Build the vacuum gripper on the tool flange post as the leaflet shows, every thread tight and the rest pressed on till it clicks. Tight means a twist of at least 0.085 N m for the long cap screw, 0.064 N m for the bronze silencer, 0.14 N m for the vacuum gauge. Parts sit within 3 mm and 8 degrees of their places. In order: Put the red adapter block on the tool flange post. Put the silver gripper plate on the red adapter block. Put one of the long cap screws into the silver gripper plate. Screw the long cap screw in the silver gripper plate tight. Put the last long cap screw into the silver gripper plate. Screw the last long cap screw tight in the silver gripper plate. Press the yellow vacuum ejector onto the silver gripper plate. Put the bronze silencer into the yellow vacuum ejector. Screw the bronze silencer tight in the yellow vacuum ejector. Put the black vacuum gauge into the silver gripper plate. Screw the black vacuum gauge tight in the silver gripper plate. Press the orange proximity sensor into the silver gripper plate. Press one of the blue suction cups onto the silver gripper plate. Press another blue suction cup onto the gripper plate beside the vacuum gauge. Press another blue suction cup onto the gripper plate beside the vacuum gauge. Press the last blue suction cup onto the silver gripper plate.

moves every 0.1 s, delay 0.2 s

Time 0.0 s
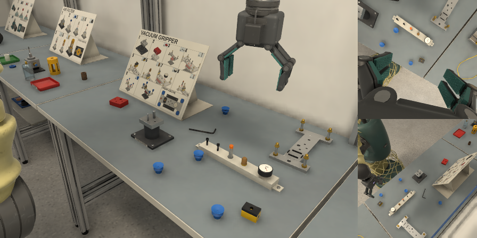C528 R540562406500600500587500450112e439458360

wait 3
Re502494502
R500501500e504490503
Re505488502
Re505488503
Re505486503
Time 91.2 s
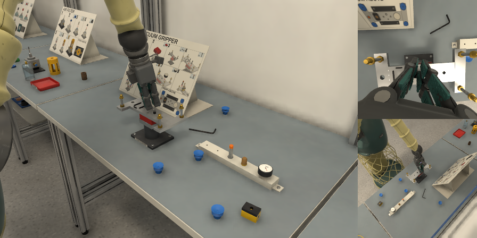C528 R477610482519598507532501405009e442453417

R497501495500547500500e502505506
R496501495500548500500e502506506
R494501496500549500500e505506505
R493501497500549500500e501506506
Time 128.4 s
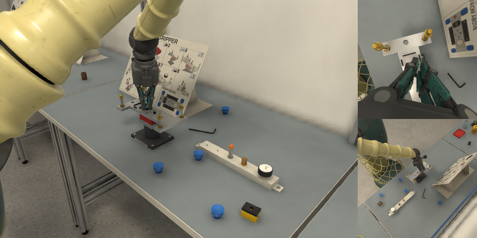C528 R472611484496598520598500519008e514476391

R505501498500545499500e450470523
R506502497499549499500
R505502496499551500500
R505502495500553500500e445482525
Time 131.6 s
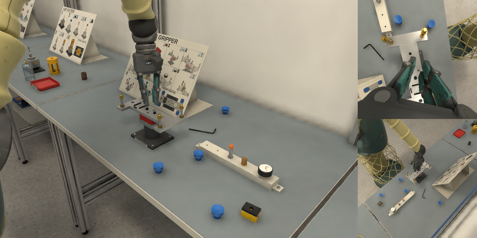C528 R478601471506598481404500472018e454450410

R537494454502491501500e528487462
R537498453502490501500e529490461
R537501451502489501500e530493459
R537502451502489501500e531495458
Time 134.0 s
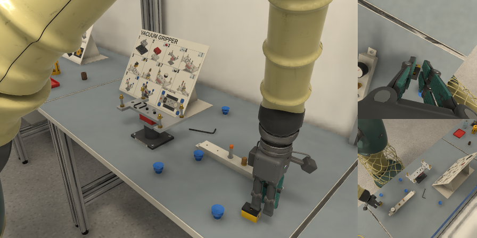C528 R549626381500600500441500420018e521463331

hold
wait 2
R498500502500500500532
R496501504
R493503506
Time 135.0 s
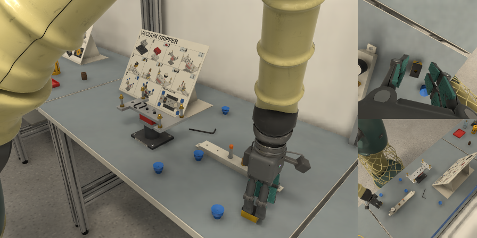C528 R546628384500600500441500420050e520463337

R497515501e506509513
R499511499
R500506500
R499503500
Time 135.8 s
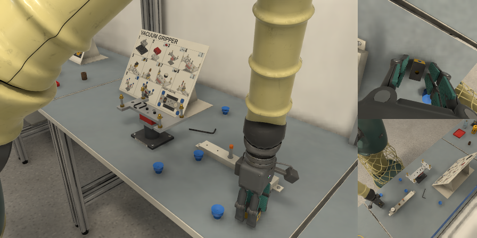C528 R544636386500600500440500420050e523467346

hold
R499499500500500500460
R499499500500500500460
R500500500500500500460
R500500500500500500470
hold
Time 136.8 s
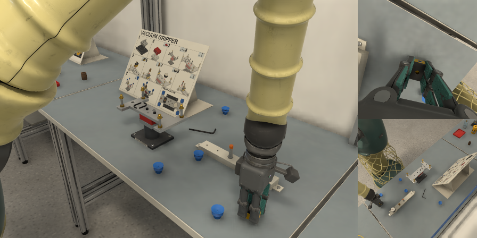C528 R544636386500600500440500420025e523466345

R487469515500493500500e487484484
R482468522500491500500e485483490
R476468530500489500500e483484498
R470468537499486501500e484486501
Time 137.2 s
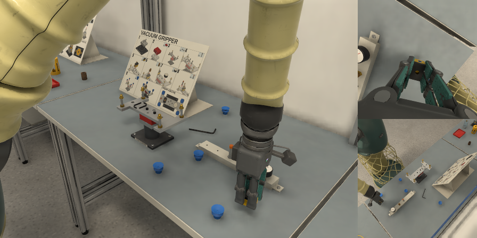C528 R541625389500600500445500416025e518460340

R467470541500484501500e487489505
R467473543500483500500e491492507
R466476544500482500500e494496509
R466479545500481501500
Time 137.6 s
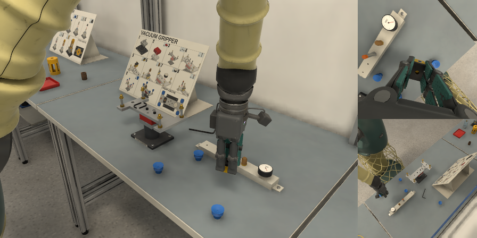C528 R528612405500600500463500407025e510453342

R466481546501480501500
R466482548501479501500e501503519
R467484548501479501500e503506521
R467486548501479501500e501507525
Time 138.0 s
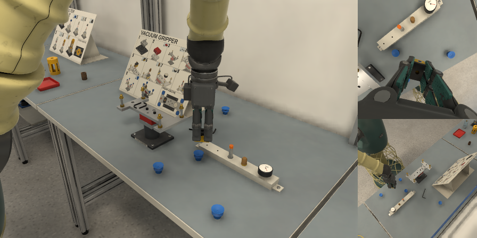C528 R513602425501600499492499400025e506451349

R466488549501479501500e499507529
R464489549500480501500e498508533
R464492549500481501500e497510536
R464495549501481501500e496511537
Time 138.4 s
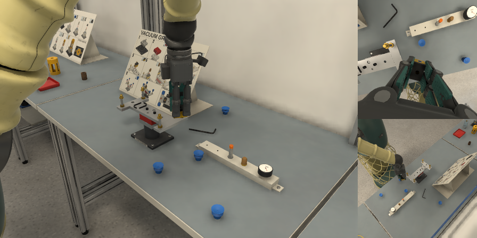C528 R498595446501600500524499403025e506453361

R464498548501482501500e494512539
R464502547501484500500e492513542
R466507544501486500500e491514541
R470512538501488501500e490515539
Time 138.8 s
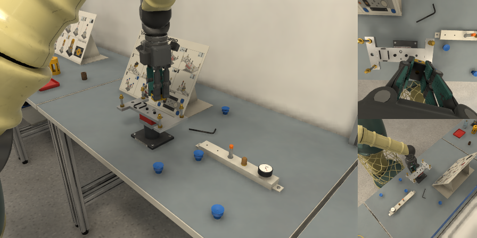C528 R482592467500600499551499414025e503457378

R476518530501491501500e492516534
R482522523501494500500e494517530
R490523513501496500500e497514521
R496521505501497500500
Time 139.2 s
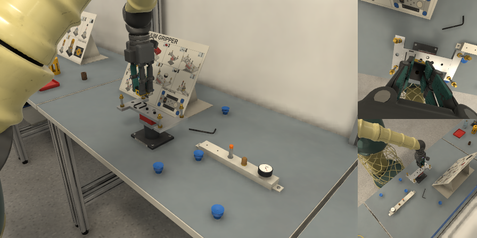C528 R469597484500600499566499425025e498463396

R499515501
R500509500
R500504500
R500502500
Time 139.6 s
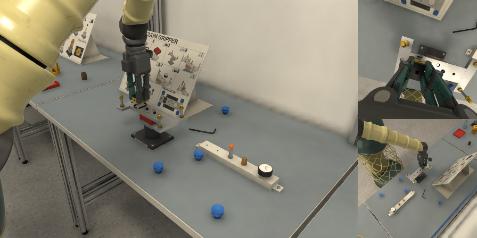C528 R466606487500600500569500428025e497468403

hold
hold
hold
hold
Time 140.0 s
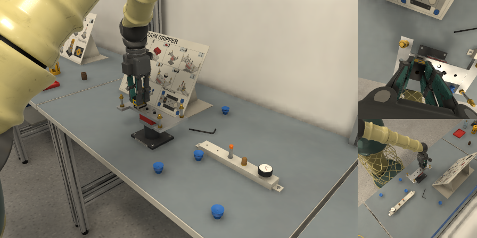C528 R466607487500600500569500428025e496469404

hold
R501500500
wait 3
R499500500
R500502500
R500503500
R499504500
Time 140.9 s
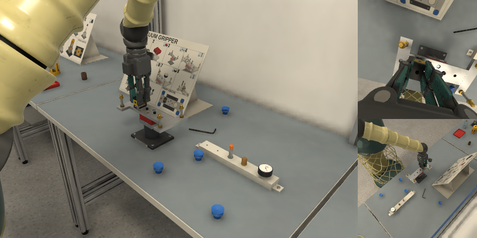C528 R466608487500600500569500428025e497469404

R499504500
R499503500
hold
hold
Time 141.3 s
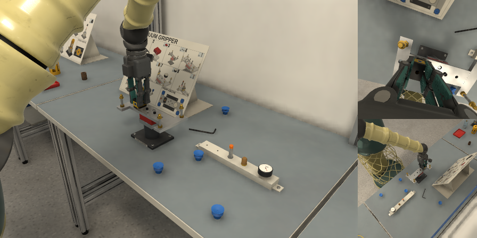C528 R466609487500600500569500428025e496469405

R500501500
hold
hold
R500502500
R499503500
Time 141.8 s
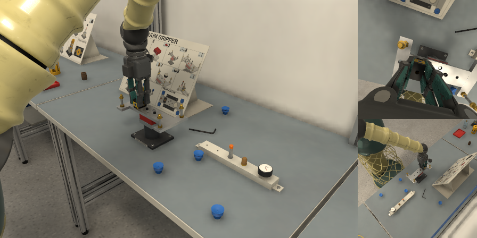C528 R466610487500600500569500428025e496470405

hold
R499502500
hold
hold
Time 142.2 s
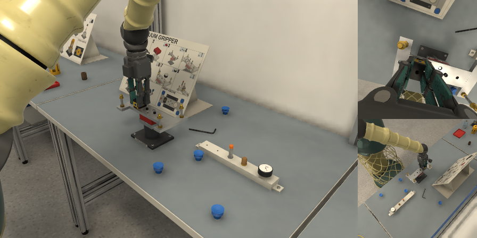C528 R466610488500600500569500428025e496470405

hold
hold
hold
R499502499500500500517
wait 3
R500497501
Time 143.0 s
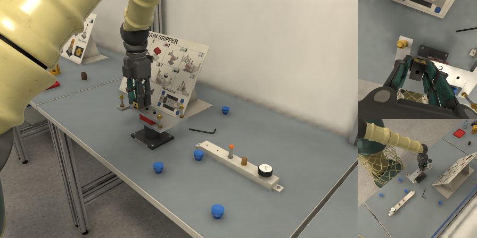C528 R466610487500600500569500428042e496470406

R500493500
R501487500500499500500
R501480499500498500500e505494487
R508476494500495500500e512494480
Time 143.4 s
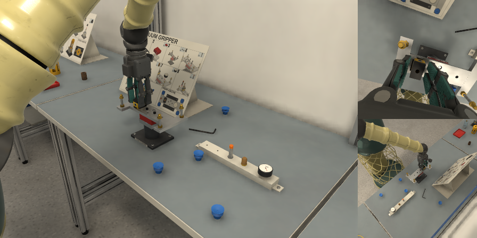C528 R466608487500600500569500428042e496469405

R519477486500490500500e520495471
R531481478500484500500e529499462
R540486471500479500500e536505456
R545491468500475500500e539510452
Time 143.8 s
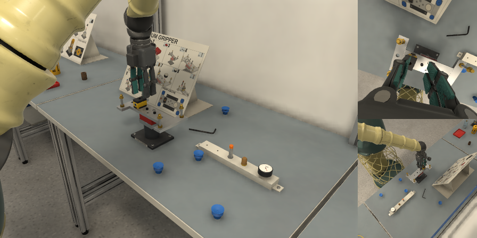C528 R472598483500600500577500437042e501466396

R547496467499472500500e539516452
R547501467499469500500e538521452
R548503467499466500500e536524451
R548506467500465499500e533526452
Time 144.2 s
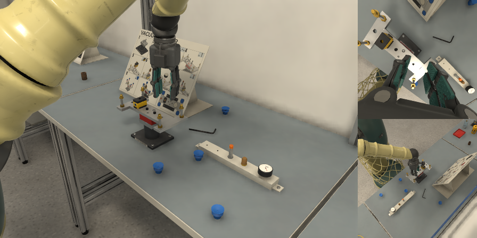C528 R492595469500600500596500472042e518471375

R549508469500465499500e530528454
R549510470499465499500e526529456
R548512469499466499500e523530456
R547514468500467499500e519530457
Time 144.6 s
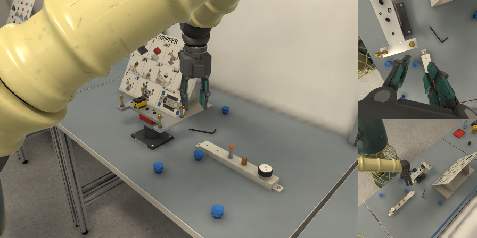C528 R514598455500600501597500525042e534483353

R545517468500470499500e516529460
R541519471499474499500e513528466
R536520476499477499500
R529522481500482500500
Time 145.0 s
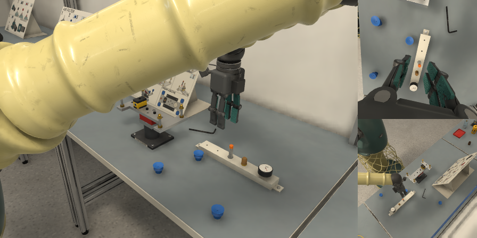C528 R535605441500600501574500567042e543496333

R522524486500487500500
R515524491500490499500
R508522495500493499500
R502516498e503508502
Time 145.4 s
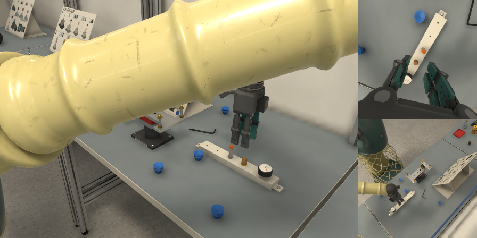C528 R547615433499600500554500584042e546506324

R499510499500499499500e502506502
R499506499
hold
hold
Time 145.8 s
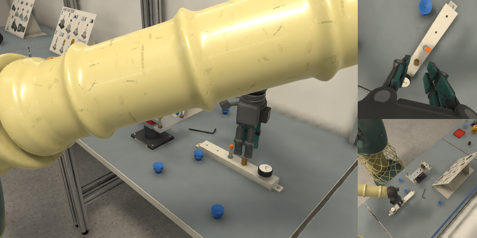C528 R548622432500600500550500587042e548509324

R500500500
hold
hold
hold
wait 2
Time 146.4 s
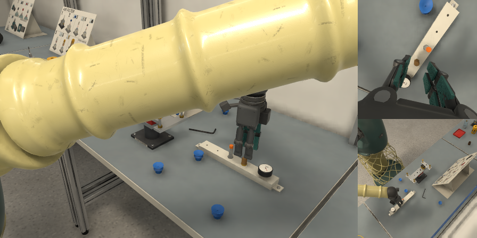C528 R548622432500600500550500586042e548510324

R498499501
hold
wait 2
R499503500500500500492
R498507500
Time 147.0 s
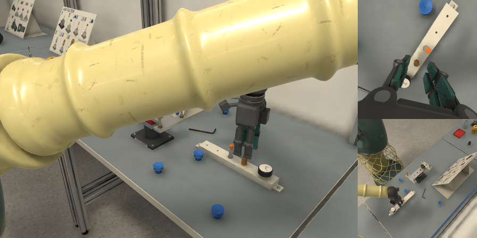C528 R548622432500600500550500586042e548510325

R498512500
R498515500
R499515500
R499513500
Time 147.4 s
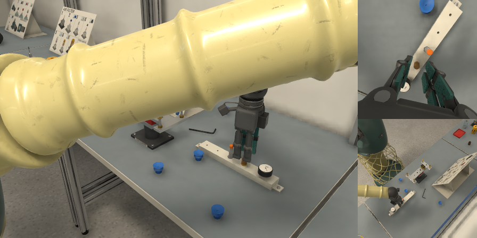C528 R547626432500600500550500586034e548510326

R499509500
R500504500
R500501500
hold
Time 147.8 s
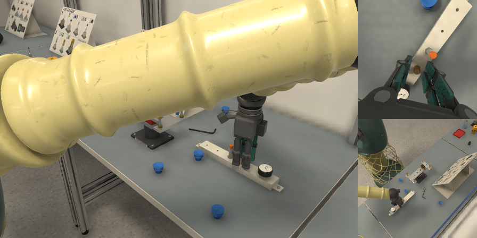C528 R547632432500600500550500586034e548511329

hold
hold
R499500500
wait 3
R500499500500500500466
hold
hold
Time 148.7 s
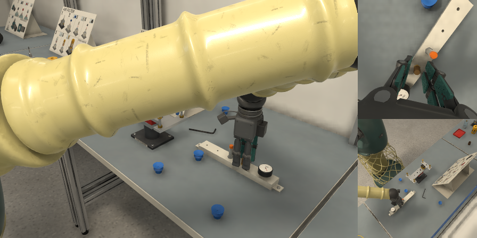C528 R547632432500600500550500586034e548512329

hold
hold
hold
R499498501
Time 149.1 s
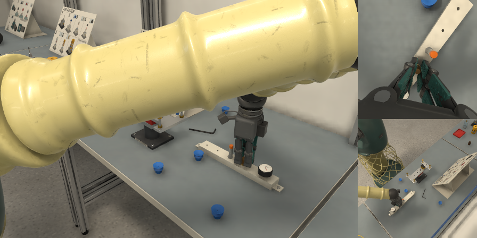C528 R548632431500600500550500586011e548512328

R499494501e500501498
R498487502500498500500e499498496
R497479503500494500500e498495494
R492472505500490500500e497492495
R484468510500485500500e496489501
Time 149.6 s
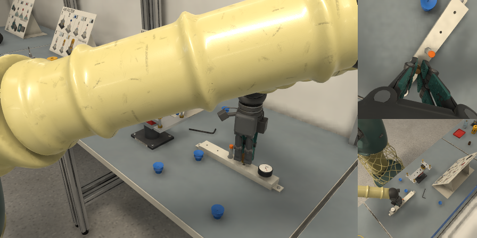C528 R547628432500600500548500588011e548511328

R474465516499478500500e495484510
R464465522499471500500e495483517
R459467527500466500500e494483522
R457470530500462500500e493484528
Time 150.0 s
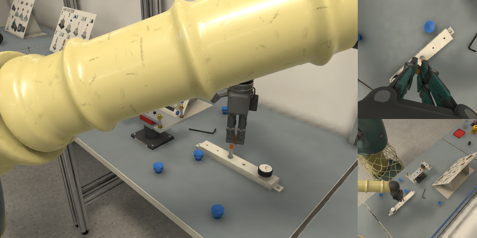C528 R539614438500600500521500598011e547506328

R456473532500458501500e493486532
R454476532500456501500e493487534
R453479532500455500500e492490536
R452482532500454500500e491492538
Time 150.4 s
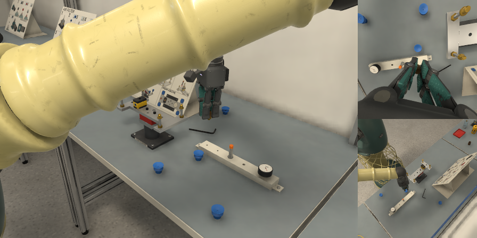C528 R520601451500600500461500592011e543499340

R452485533500454501500e490494541
R452486535500455501500e488495543
R451490534500458501500e487498544
R452493533501461501500e486500543
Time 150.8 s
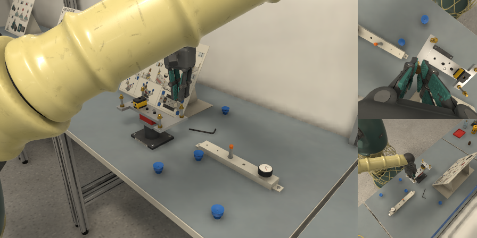C528 R498593465501600499411501545011e539494358

R455496531501466501500e486501541
R459501527500472501500e486503539
R465506523500477500500e487505535
R472512520501482500500
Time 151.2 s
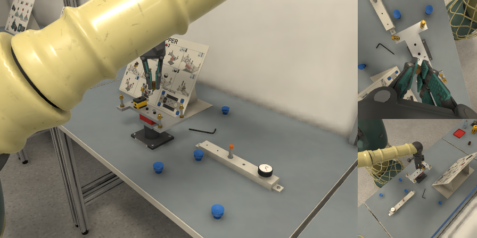C528 R477590479500600499401500490011e532493377

R480516514501488501500
R490519507501492501500
R497518503
R500512501500499500500
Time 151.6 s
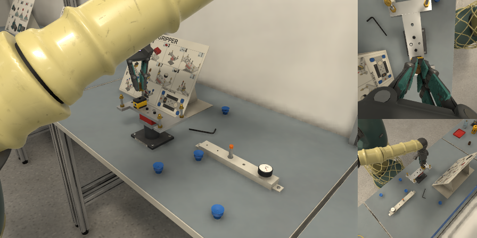C528 R466596487500600500406500465011e527496391

R500506500
hold
hold
hold
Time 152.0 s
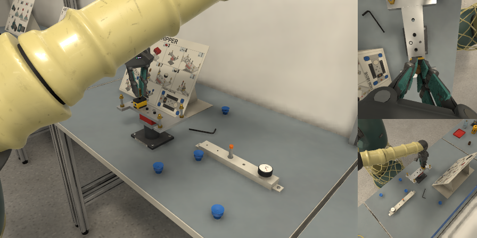C528 R466601488500600500407500463011e527498394

R499500500
R499500500
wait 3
R500501500
R501502500
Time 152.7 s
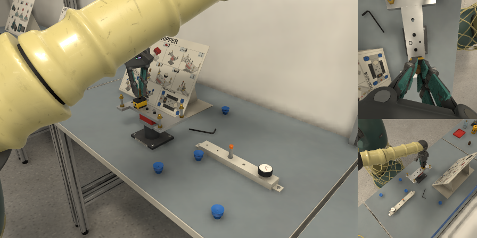C528 R466601487500600500407500463011e527498394

R500503500
R500504499
R499505499e502505500
R499504500
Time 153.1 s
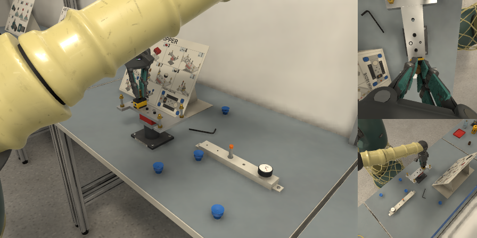C528 R466602487500600500407500463011e527499394

hold
hold
hold
hold
hold
